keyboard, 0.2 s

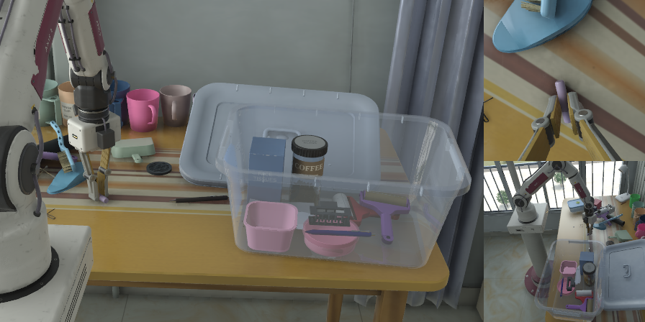R -288 759 1302, 0 100 0, 70 0 72, 11. Camera 779, 2 46 89, 100 -4 0

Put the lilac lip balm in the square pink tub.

> d1 r24 e1 x11
